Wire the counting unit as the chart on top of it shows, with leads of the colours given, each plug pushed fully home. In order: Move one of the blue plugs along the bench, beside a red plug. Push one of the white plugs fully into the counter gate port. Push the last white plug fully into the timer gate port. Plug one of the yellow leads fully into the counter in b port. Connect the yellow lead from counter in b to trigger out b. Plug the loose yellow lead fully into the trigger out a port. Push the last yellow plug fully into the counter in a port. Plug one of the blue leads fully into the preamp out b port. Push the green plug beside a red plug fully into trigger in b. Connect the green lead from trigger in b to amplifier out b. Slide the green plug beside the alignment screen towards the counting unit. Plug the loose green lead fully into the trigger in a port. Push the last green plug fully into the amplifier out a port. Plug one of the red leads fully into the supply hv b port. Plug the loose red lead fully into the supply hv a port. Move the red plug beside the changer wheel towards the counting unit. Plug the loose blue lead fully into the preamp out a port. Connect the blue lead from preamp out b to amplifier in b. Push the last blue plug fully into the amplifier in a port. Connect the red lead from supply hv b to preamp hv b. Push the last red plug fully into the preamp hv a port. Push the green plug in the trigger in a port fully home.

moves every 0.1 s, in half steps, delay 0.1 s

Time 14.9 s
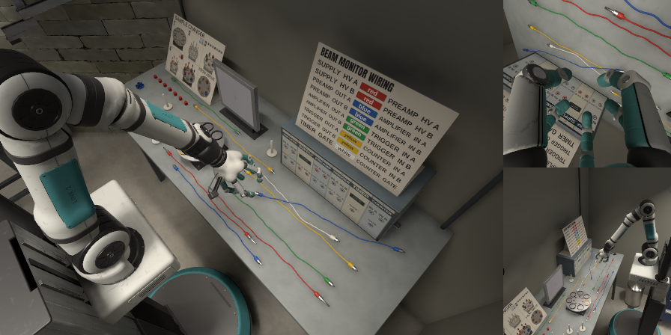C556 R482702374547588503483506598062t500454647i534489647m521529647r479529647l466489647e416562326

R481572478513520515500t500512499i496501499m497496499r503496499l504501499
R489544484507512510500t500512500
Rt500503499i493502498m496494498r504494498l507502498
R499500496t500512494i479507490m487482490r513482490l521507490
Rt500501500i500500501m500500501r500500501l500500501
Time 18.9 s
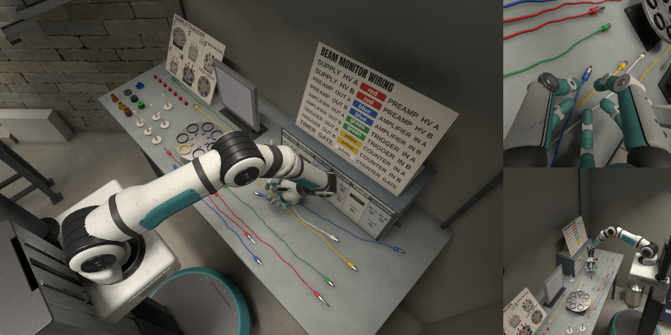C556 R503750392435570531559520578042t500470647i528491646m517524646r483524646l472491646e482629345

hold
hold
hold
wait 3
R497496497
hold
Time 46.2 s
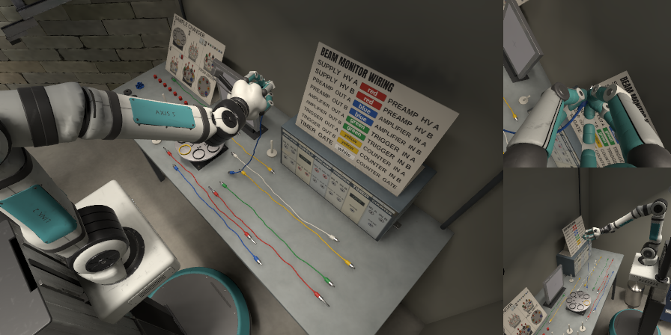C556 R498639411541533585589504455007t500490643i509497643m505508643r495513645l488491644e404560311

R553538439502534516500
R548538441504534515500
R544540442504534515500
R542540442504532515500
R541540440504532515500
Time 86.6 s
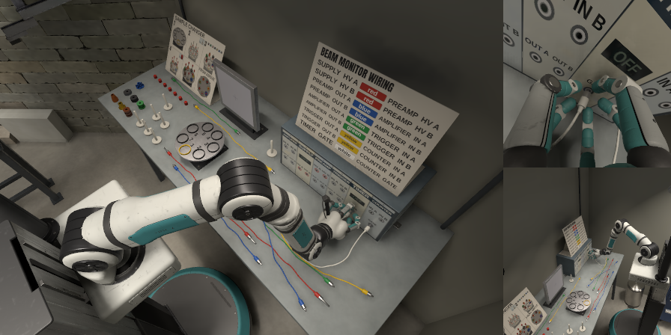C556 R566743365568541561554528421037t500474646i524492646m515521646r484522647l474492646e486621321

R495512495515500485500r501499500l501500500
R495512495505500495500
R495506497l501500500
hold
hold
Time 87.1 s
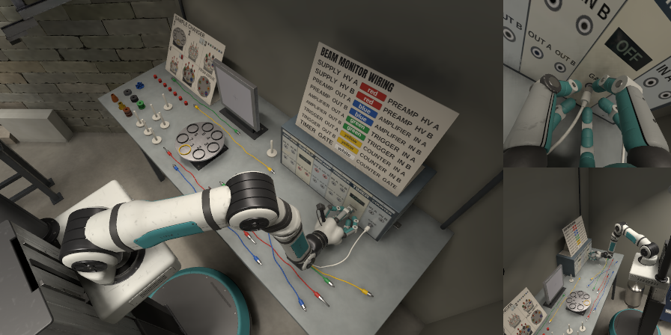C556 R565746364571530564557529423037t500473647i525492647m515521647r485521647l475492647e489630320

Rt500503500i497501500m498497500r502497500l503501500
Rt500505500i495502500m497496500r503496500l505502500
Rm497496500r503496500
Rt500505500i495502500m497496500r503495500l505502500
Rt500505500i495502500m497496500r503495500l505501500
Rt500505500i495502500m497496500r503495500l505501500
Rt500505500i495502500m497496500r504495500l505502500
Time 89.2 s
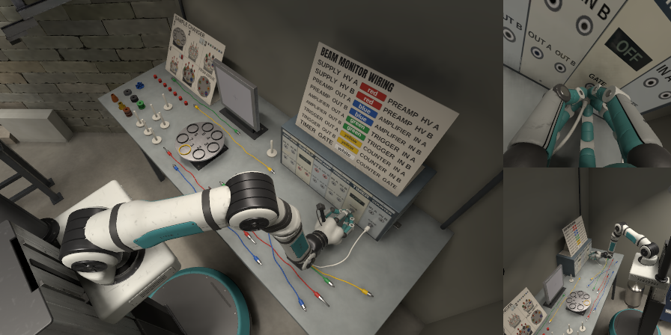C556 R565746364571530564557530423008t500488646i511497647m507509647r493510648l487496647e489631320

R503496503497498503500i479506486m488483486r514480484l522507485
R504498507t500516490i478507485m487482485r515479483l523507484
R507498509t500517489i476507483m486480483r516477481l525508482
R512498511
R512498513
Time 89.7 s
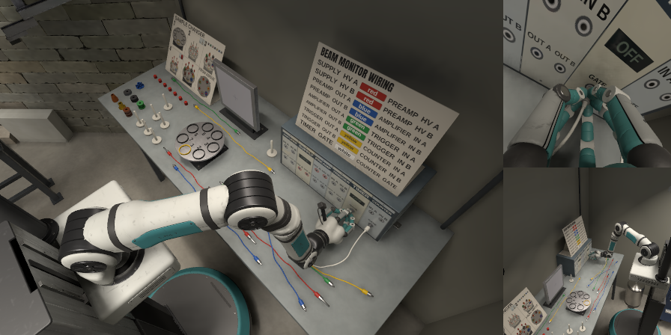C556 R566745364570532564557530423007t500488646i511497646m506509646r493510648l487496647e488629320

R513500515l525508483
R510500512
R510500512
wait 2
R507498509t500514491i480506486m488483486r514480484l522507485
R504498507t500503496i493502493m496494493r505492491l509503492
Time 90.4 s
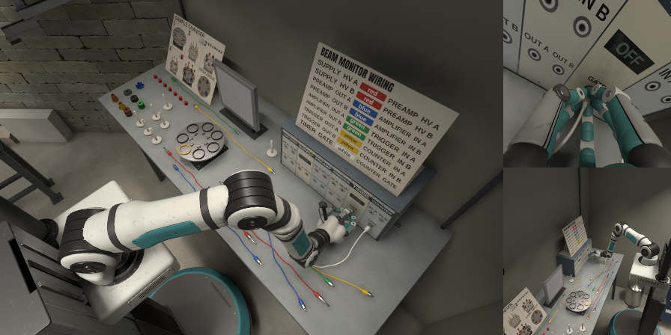C556 R567745365570532564557530423007t500488646i511497646m506509646r493510648l487496647e489630320

R502498506t500490500i509497499m505508499r495506498l494498498
R499498502t500486501i514495501m509512501r492511500l488496500
R496498499t500484502i516494502m510514502r491512501l487495501
R492498494t500491501i511496502m507509502r493509501
R489496491t500498500i504498500m503504500r497503500l496499500
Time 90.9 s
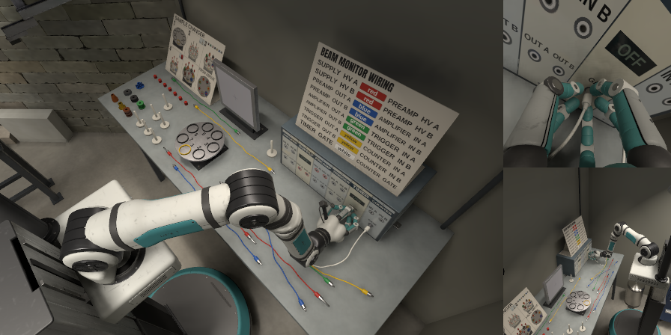C556 R567746365570532564557529423030t500476646i522493646m513518646r487519646l478493646e489630321

R487494491499500502500t500499500i501500500m501501500r499501500l499500500
R484488486493500506500t500498500i502499500m501502500r499501500l498500500
R480478483489500512500t500498500
R482464482484500517500
R483454484481500522500
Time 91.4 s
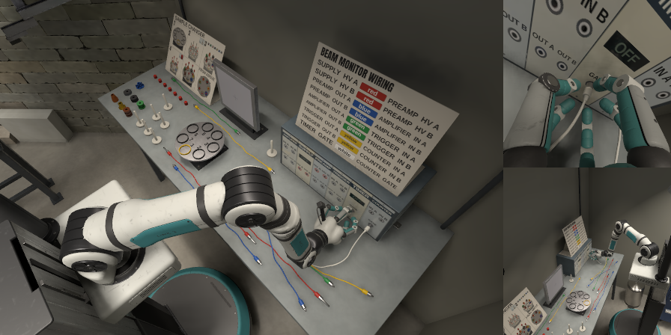C556 R563743362568538562555529422041t500471647i527491647m517523646r483523646l473491646e487623319

R481446485478500525500
R480444483478502525500
R481454478486514516500
R481472476495526505500
R486484473498532501500
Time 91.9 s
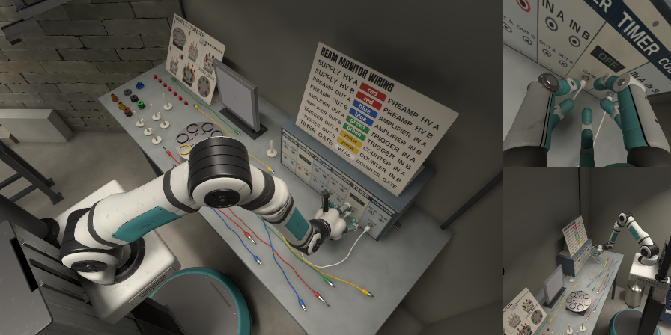C556 R558731356562561549544525414042t500471647i528491647m517524647r483523647l472491646e476599320

R493486467498534501500
R497490461498536499500
R501492458498534499500
R504498455496534499500
R507500450496534499500
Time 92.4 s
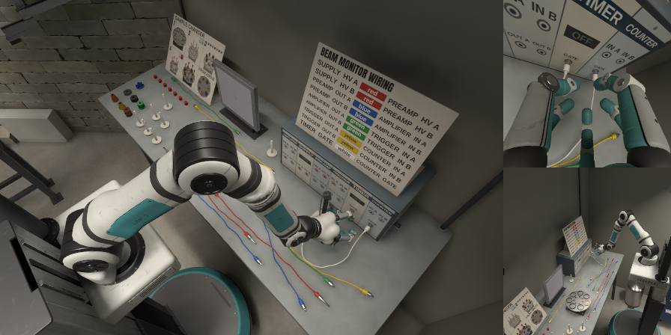C556 R557728347573561529518524404042t500471647i528491647m517524647r483523647l472491646e473596322

R511504451496534499500
R513506452496536499500
R516508454496536501500
R516510454496534501500
R516512456496534501500
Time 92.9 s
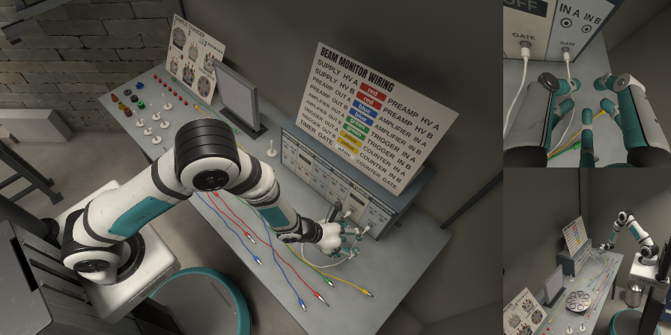C556 R561730333578562502486520403042t500471647i528491647m517524647r483523647l472491646e473597324

R517512458498534501500
R517516458499534502500
R519518459501536502500
R519518463502536501500
R518520468503534503500
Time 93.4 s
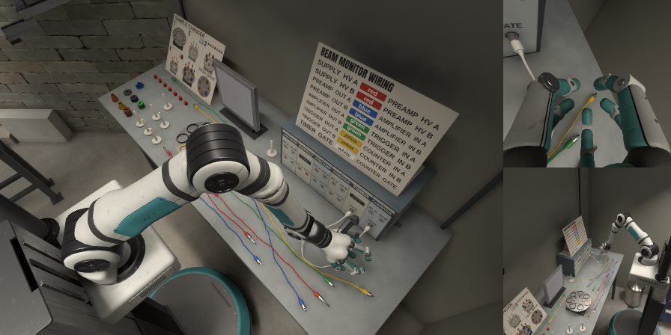C556 R566735320573564476455519413042t500471647i528491647m517524647r483523647l472491646e477603326

R515522473505532505500
R515524479507532504500
R510520485507530504500
R504518491507524504500
R501508496
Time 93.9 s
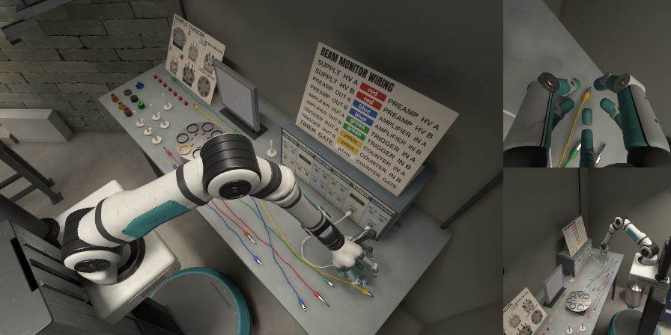C556 R570741313561568460431521431042t500471647i528491647m517524647r483523647l472491646e481611327

R498502499502504499500
hold
hold
R503512480500498500500
R508528462500494500500
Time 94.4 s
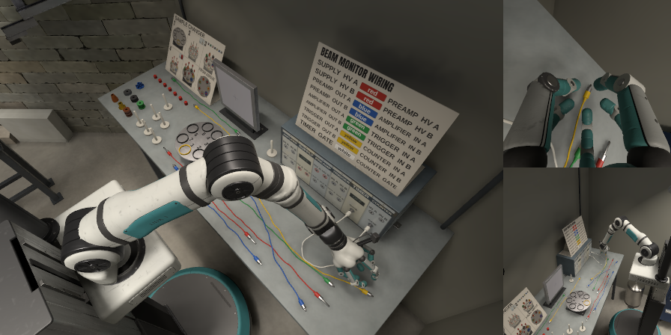C556 R570743313558570458427522436042t500471647i528491647m517524647r483523647l472491646e481612327

R510538455500494500500
R509536460500494500500
R509530473
R509522487
R505518495
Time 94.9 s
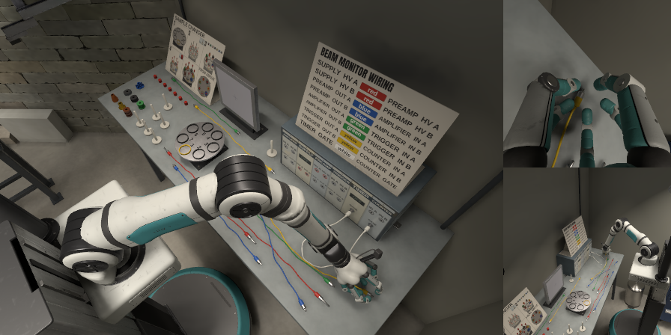C556 R573752303560570460429522433042t500471647i528491647m517524647r483523647l472491646e486619321

R501514498
R498512501
R498506501t500502500i498501500m499499500r501499500l501500500
R496504501t500505500i495502500m497496500r503496500l504501500
R498502501t500509500i492503500m495493500r505493500l508502500
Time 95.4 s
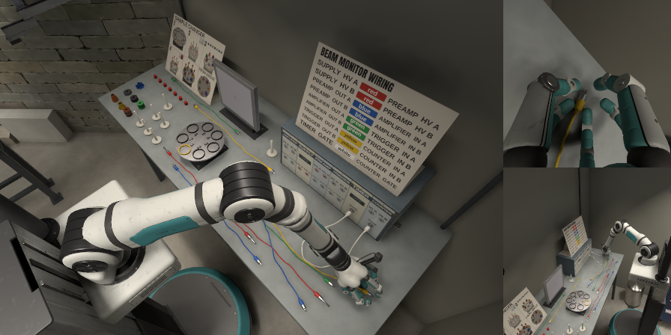C556 R574756303560570460429522433042t500471647i528491647m517524647r483523646l472491646e487623321

R498502501t500511500i490503500m494491500r506491500l510503500
R498504501t500505500i495502500m497496500r503496500l509503500
Rt500505500i494502500m497495500r503495500l505502500
Rt500501499i498501499m499498499r501497499l501502499
Rt500505498i494502497m496495497r503493497l505503497
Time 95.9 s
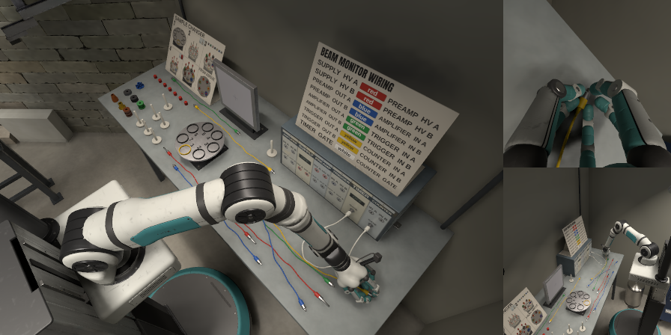C556 R574757303560570460429522433022t500482647i518494647m511516647r490517647l482492647e487625321

Ri495502497m497495497r503493496
R498496499t500505498i493502497m496494497r504491496l508504496
R498488499t500507497i491503495m494492495r505488493l511506494
R498476499m495494496r504489494
R498468499t500505497i493502496m495494496r504488494l510508494
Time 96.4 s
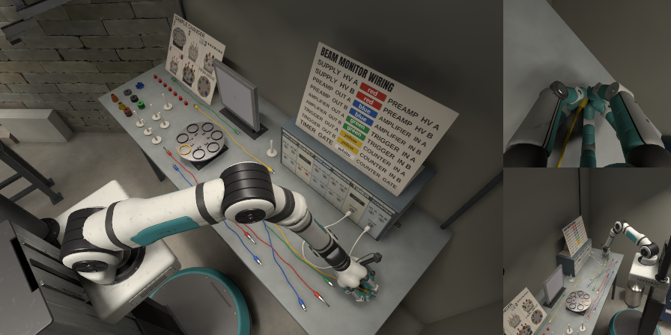C556 R574757303560570460429522433011t500488644i511496644m507510643r494514645l485491645e487624321

R498462499t500505498i492503496m496494496r504488494l510508494
R499454498t500505498m496494496
R500450500500498500500t500505498m496494496r504487493l510508494
R499454504498486499500t500505497i492503495m495493496r504487493
R496460507495472497500l511509494
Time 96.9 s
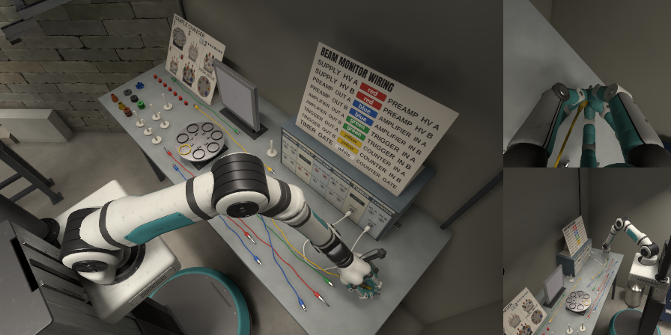C556 R574745303561570461431522431007t500490644i509497643m506508643r495514645l487491645e483613320

R496464514496466499500t500505497
R496466524496464499500
R496466530496462499500i491503495r505486493l510509493
R498498501500500500500
hold
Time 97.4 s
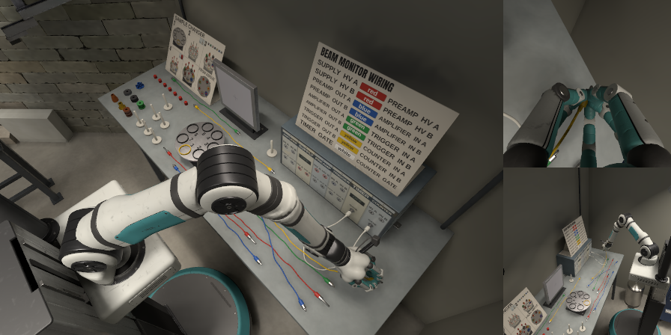C556 R574736308570568478455519413007t500490644i509497643m505508643r495514645l488491645e480605317

Rt500506497l511509493
Rm495493495
hold
hold
R497498503500496500500
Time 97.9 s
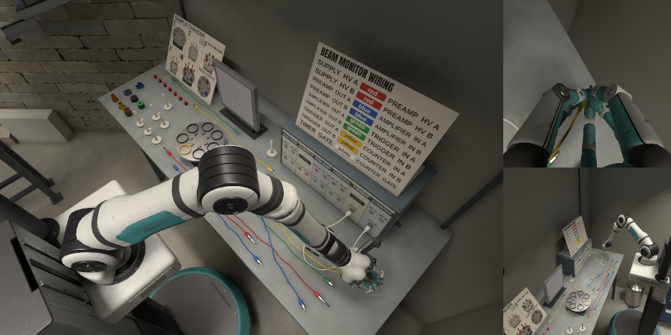C556 R574738307569568474448520417006t500490644i509497643m505508643r496514646l488491645e481607318

R494496508499490498500
R493484519499480498500
R494474531498470499500
R495470539496464501500
R494470543496462501500
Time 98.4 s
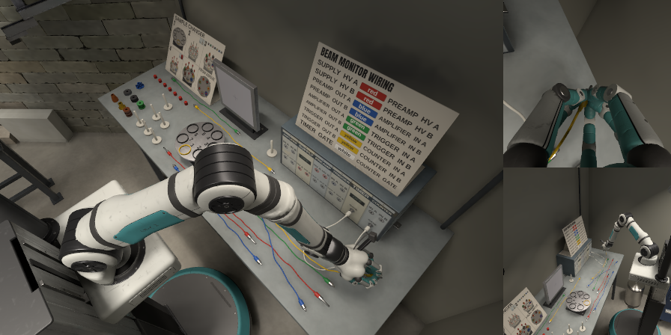C556 R574735311572567483461519410006t500490644i509497643m505508643r496514646l488491645e479604317

R495470547496462501500
R497472549496462499500
R499474548494464500500
R502478549494464502500
R506482548492462500500
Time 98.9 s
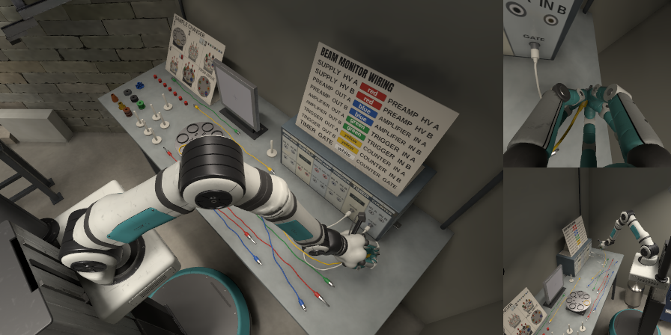C556 R573728325574567505494514401006t500490644i509497643m505508643r496514646l488491645e475598316

R507486548489464499500
R509488545489464499500
R512490542487464499500
R515496537485466500500
R516500535485468500500
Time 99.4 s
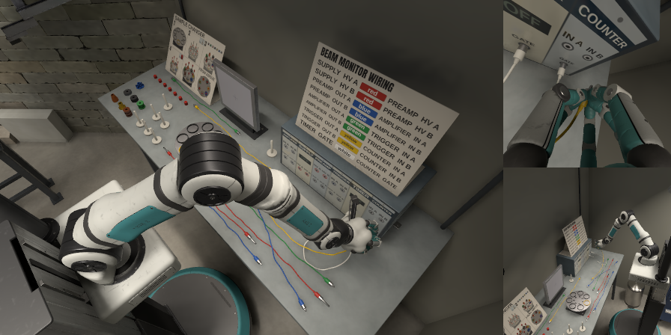C556 R576725338569569523528503404006t500490644i509497643m505508643r496514646l488491645e475598317

R515502525487474499500
R511502518491482498500
R505500509495490497500
hold
hold
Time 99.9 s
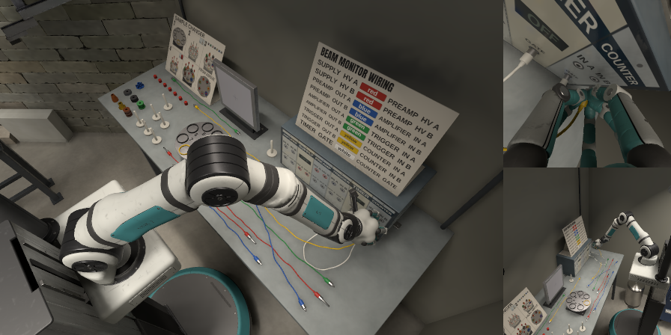C556 R580726345564571529547493412006t500490644i509497643m505508643r496514646l488491645e477601319

hold
hold
R491496492506508500500
R487494485511518501500t500505497i492503496m496494496r504487493l509508494
R485494477513524502500t500504498i493502497m497495497r503488494l508508495
R484498471515528502500t500503498i494502497m497496497l507507495
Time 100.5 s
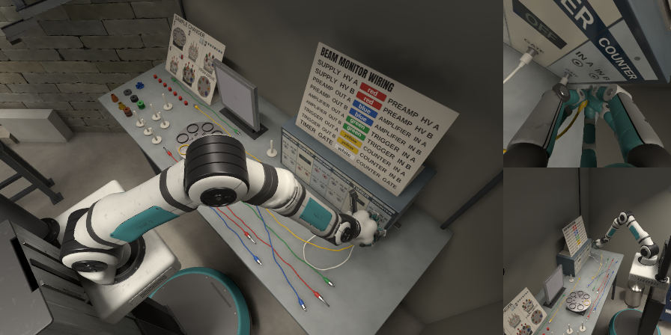C556 R578725342566570527540498408007t500490644i509497644m505508643r496514646l488491645e476599318

R486504466515530500500i495502497m497496498r502489495
R487510462513532501500l507507496
R488516458513532501500t500503499m498496498
R489518455511532501500r502489495l506507496
R491522455508532500500m498497498
